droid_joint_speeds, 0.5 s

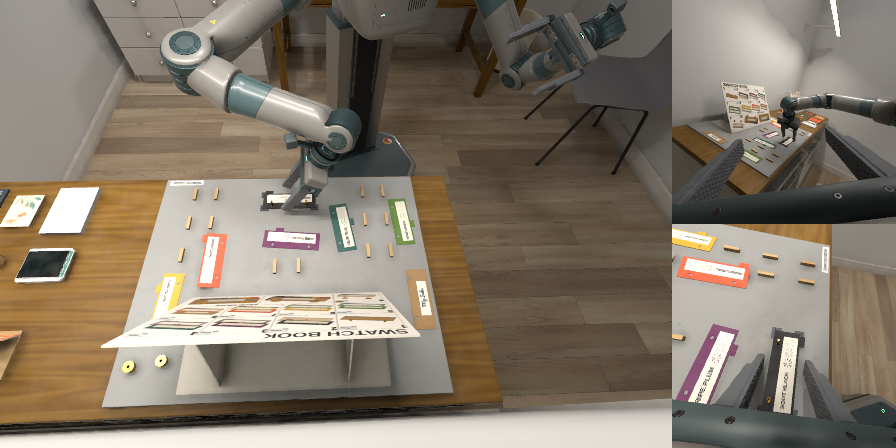R joints 77 63 -90 112 -110 111 159, 480 -497 39, -20 -47 -86, -94 35 3, 62. L joints 28 26 -1 122 -75 76 -8, 512 99 285, 9 -99 -7, -91 -11 39, 128. Torso joints 655. Base. Camera 981 -592 722, -47 22 -86, 40 92 2

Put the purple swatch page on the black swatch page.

[0.32, -0.27, -0.27, -0.61, 0.10, -0.15, -0.21, 0.52, 0.01, 0.00, 0.00, 0.00, 0.00, 0.00, 0.01, 0.00, -0.003, 0.000, 0.000, 0.000]
